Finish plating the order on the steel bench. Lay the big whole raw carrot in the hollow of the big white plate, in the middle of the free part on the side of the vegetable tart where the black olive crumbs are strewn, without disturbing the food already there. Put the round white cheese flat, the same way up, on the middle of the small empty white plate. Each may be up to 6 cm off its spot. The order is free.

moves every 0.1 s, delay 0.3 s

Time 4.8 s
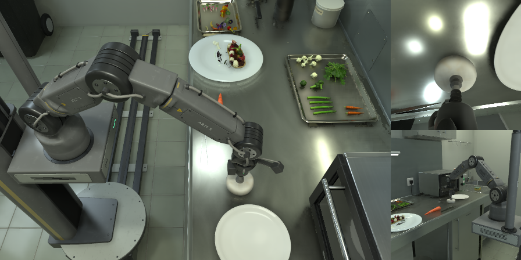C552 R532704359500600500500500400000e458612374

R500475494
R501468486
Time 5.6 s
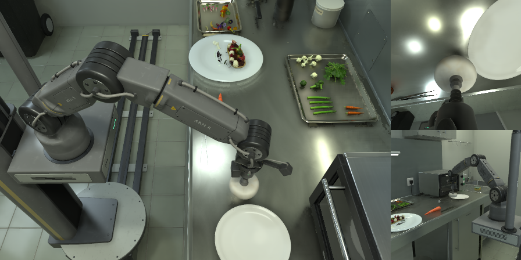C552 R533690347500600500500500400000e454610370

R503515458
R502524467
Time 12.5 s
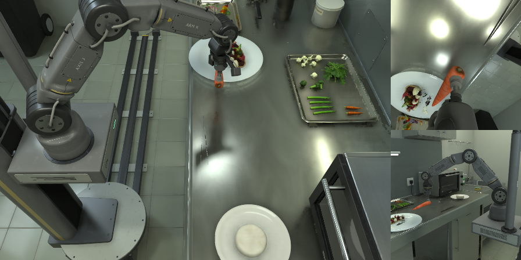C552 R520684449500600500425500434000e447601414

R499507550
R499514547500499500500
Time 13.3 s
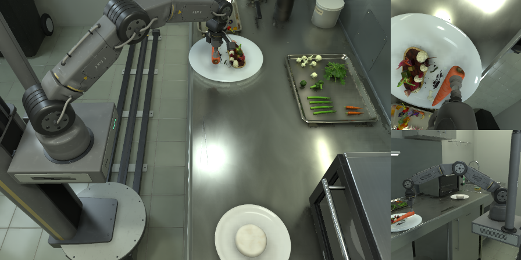C552 R519695488499600499427499431000e454621435

hold
R499502500
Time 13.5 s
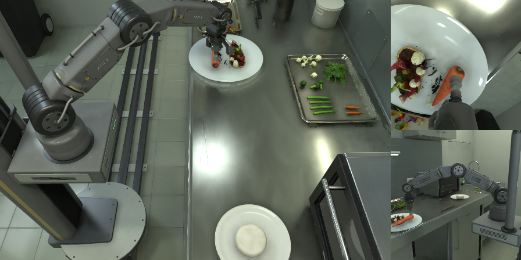C552 R519700489500600500427499431000e455623437

hold
R500502500
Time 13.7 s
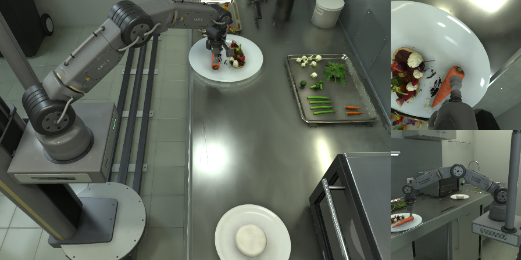C552 R519702489500600500427500431000e456624436

R500502500500499500530
hold
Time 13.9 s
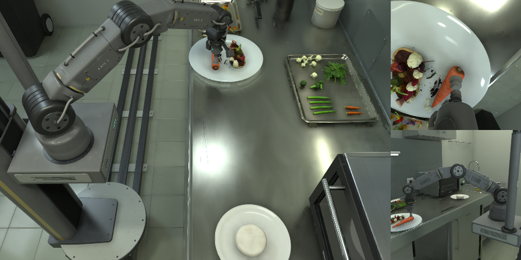C552 R519702489500600500427500431000e456624436

R499502500499500500500
hold
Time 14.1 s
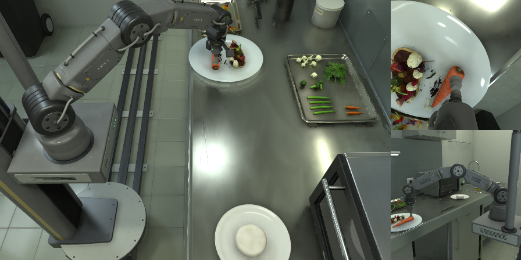C552 R519702489500600500427500431000e456624436

R500501500
hold
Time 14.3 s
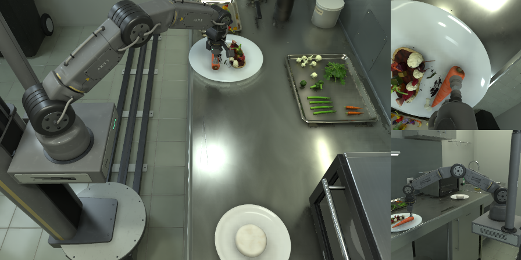C552 R519702489500600501428501431000e456623436

R500499500
R500493500
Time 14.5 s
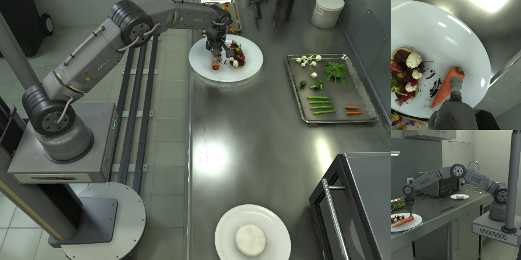C552 R519703489500600500428500431040e456624437

R500484500
R499471499
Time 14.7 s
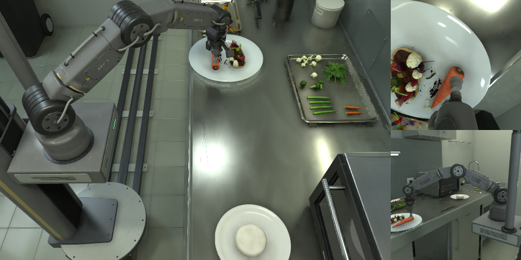C552 R519703489500600500428500431040e456624437

R497460497
R491454493
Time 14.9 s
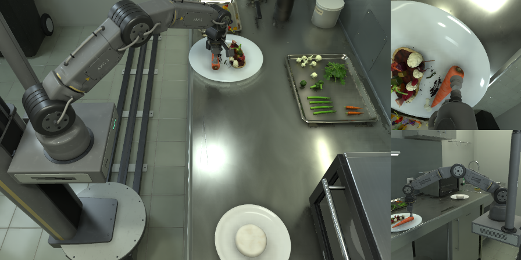C552 R519701489500600500428500431040e455623436

R486452490
R481454486
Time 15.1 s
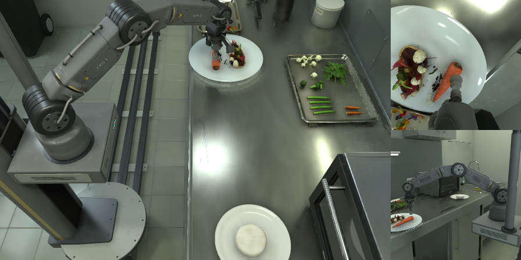C552 R519695489500600500428500431040e454621436

R479460483
R482471485
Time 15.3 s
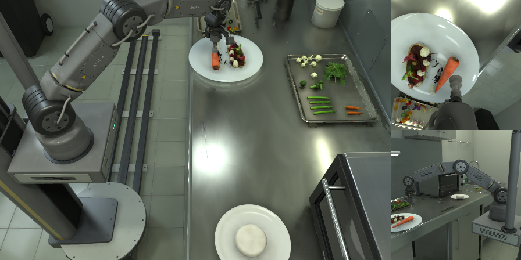C552 R518688488500600500428500431040e451615433

R488481490
R495491496
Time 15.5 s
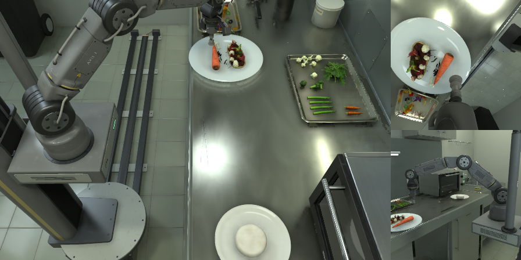C552 R513675485500600500428500431040e447608430

hold
R500501500
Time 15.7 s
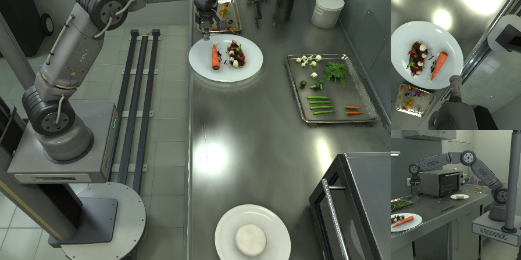C552 R508668481501600500428501431040e442602426

hold
hold
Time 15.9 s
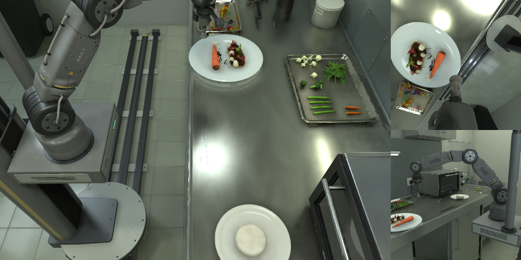C552 R507665480500600500428501431040e441600425

hold
R500500500
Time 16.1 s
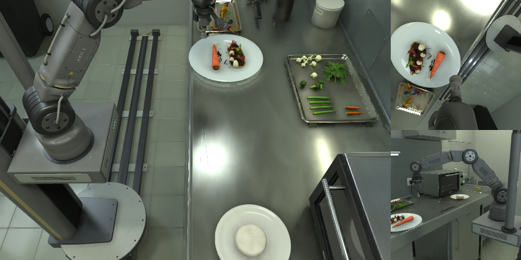C552 R507665480500600500428500431040e441600425

hold
hold
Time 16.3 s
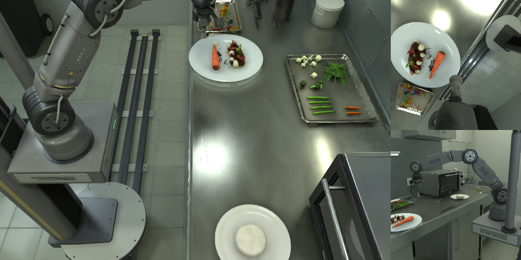C552 R507665480500600500428500431040e441600425

hold
hold
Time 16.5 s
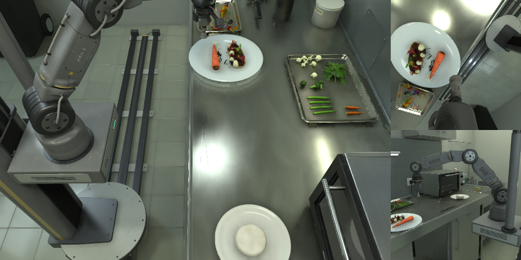C552 R507665480500600500428500431040e441600425

hold
hold
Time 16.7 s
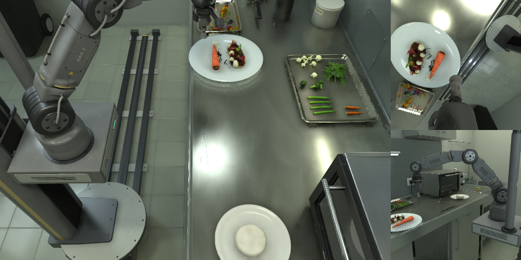C552 R507665480500600500428500431040e441600425

hold
hold
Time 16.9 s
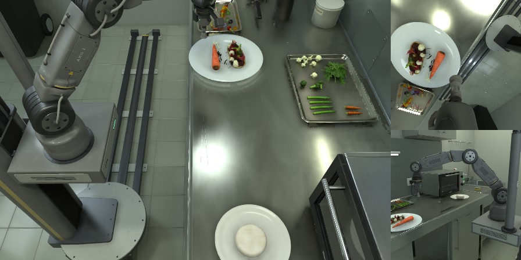C552 R507665480500600500428500431040e441600425

done
